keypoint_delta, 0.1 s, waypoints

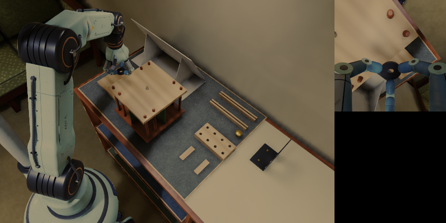R -197 791 738, 0 100 1, -86 0 52, 33, tips 0 -25 132, 21 12 132, -20 12 132. Base. Camera 1876, 0 83 56, 100 0 0

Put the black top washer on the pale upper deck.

R580488450487500507512501492t500504498i493496496m506496496 B500499500
